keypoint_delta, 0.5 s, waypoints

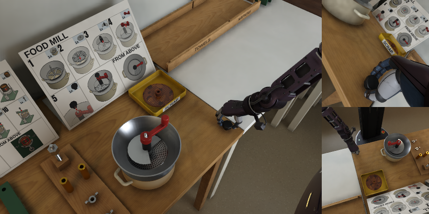R 229 778 522, 0 100 0, -91 0 42, 32, tips 13 15 105, 20 59 106, 5 59 106, -8 34 55, -18 32 50. Base. Camera 804, 0 79 61, 100 0 0

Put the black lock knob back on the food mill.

R501500500483500507514500491t501513498i499492498m500496498r500500497l500500497 B500500500
